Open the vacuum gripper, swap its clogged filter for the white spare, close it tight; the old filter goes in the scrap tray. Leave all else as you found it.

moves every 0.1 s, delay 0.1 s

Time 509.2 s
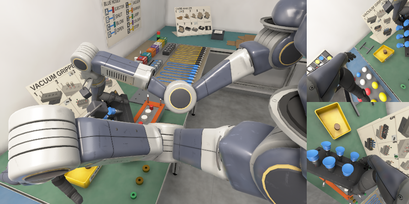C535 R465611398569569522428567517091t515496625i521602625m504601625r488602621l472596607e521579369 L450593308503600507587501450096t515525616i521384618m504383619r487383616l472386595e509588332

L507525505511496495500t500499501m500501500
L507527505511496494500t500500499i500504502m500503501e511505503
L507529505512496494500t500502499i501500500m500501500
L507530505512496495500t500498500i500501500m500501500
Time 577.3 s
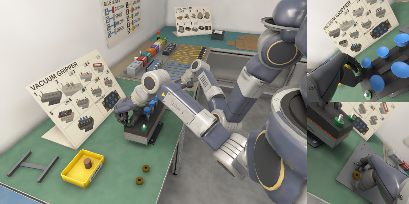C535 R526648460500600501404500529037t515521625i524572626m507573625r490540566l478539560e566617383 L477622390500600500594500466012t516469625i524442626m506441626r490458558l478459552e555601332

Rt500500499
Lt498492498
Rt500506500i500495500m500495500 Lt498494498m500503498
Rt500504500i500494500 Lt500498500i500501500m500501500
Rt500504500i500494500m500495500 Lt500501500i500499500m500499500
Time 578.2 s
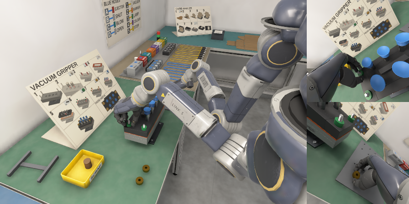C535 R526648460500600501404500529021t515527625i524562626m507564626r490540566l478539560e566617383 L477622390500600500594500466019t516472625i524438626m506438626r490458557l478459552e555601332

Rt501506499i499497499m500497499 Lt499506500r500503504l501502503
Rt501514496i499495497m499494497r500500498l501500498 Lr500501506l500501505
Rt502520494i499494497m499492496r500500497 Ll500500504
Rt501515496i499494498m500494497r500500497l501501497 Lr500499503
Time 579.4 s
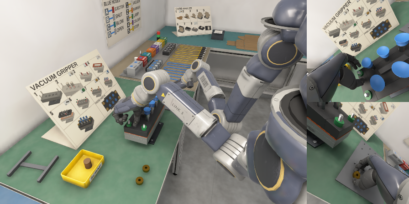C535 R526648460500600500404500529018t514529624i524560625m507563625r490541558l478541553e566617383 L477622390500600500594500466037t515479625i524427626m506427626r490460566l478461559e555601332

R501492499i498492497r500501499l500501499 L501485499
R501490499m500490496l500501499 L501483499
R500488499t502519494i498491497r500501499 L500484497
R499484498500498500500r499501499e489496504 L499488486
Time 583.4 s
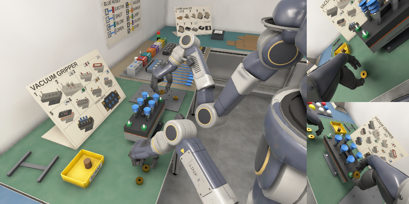C535 R509614433500600500402500482018t515529624i524560625m507563626r490543556l478542551e554612388 L494642359500600500592500461037t515479625i524427626m506427626r490460566l478461559e549620282

R499502495
hold
hold
hold
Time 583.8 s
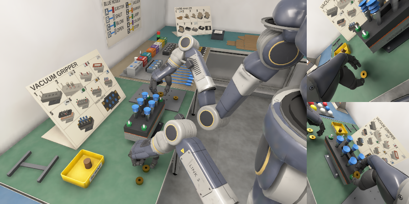C535 R508616431500600500402500481017t516529624i524560625m506562625r490543556l478542551e556613386 L494642359500600500592500461037t515479625i524427626m506427626r490460566l478461559e549620282

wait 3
R500501499
R500502499
R501502499
R501502499
R501502499
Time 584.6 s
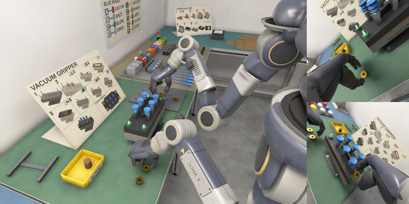C535 R508617431500600500402500481017t516529624i524560625m506562625r490543556l478542551e556613386 L494642359500600500592500461037t515479625i524427626m506427626r490460566l478461559e549620281

R501502499t501520494
R501502499
R501503500
R501504500
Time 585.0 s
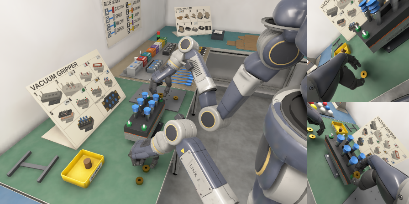C535 R508617431500600500402500481017t515529624i524560625m506562625r490543556l478542551e557613386 L494642359500600500592500461037t515479625i524427626m506427626r490460566l478461559e549620281

R501505500
hold
hold
R501504500500508500500
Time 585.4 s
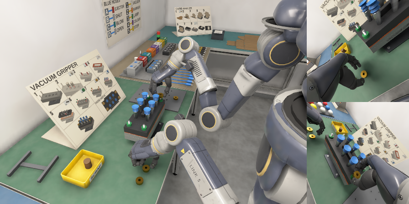C535 R508618431499600501402500481017t515529624i524560625m506562625r490543556l478542551e557613386 L494642358500600500592500461037t515479625i524427626m506427626r490460566l478461559e549620282

R501504500500516500500
R501504500499519499500
R502504500499519499500
R502504500500519500500
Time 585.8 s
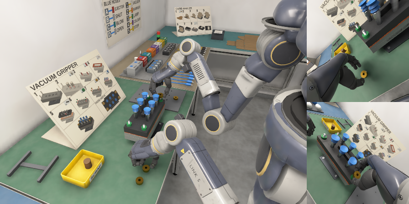C535 R508618431500600500400500500017t514529624i524560625m506562625r490543556l478542551e560615383 L494642358500600500592500461037t515479625i524427626m506427626r490460566l478461559e549620282

R501504499500519500500
R500500499500518500500
R501498498500518500500
R501499498500519500500
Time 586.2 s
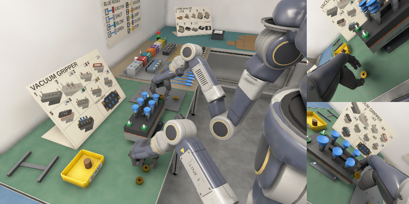C535 R508619431500600500404500528017t514529624i524559625m506562625r490543556l478542551e567617379 L494642359500600500592500461037t515479625i524427626m506427626r490460566l478461559e549620282

R500499499501519500500
R500499499501518500500
R501499498500518500500
R501499498500519500500
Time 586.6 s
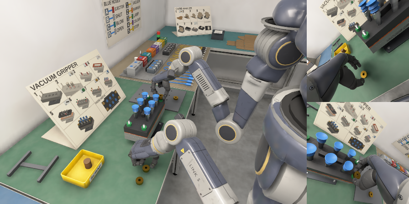C535 R508619431500600501416500554017t513529624i524559625m506563625r490543556l478542551e571618377 L494642359500600500592500461037t515479625i524427626m506427626r490460566l478461559e549620282

R500499499500519500500
R501499499500518500500
R501499498500518500500
R500499498500518500500
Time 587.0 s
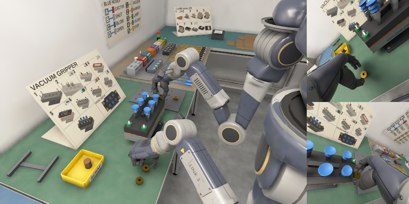C535 R508619431500600500435500576017t513529624i524559625m506563625r490543556l478542551e572618376 L494642359500600500592500461037t515479625i524427626m506427626r490460566l478461559e549620282

R500499498500518499500
R501499498500519499500
R501499498500519500500t505520494
R500500498499518500500
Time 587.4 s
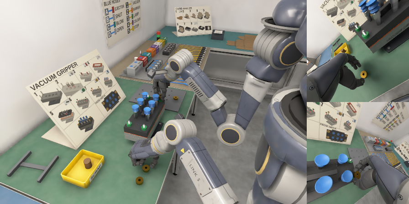C535 R508619431500600501459499591017t513529624i524559625m506563625r490543556l478542551e569618375 L494642359500600500592500461037t515479625i524427626m506427626r490460566l478461559e549620282

R500500498499517500500
R500499498500510500500
R500500498500503499500
hold
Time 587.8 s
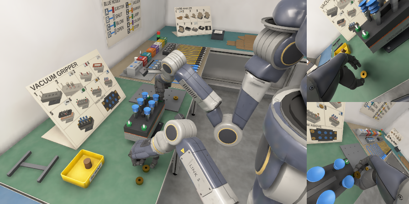C535 R508619432500600501481499598017t514530624i524560625m506563625r490543556l478542551e566617373 L494642359500600500592500461037t515479625i524427626m506427626r490460566l478461559e549620282

hold
Rt502510498i499495499m500494498
Rt499500500i500499500m500499500
Rt500499500i500501500m500501500
Rt500498500i500503500m500503500
Rt501497500i500504500m500503500
